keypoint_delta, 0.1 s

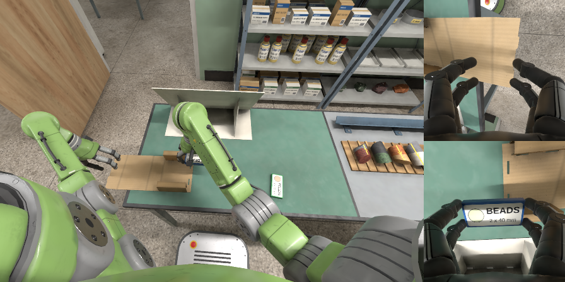R -57 638 317, 1 100 0, -99 1 10, 93, tips 18 -56 147, 18 53 147, -18 53 147, -18 -55 147. L -411 668 308, 33 94 -3, -94 33 4, 54, tips 18 35 146, 18 -35 146, -18 -35 146, -18 35 146. Base. Head 4 58. Camera 1598, 0 85 53, 100 0 0

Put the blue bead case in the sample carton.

R464504499483501507512499496t500509501i500484500m500483500r500518500 L500500500496501500505498499t500500500i500500500m500500500r500500500 B500500500
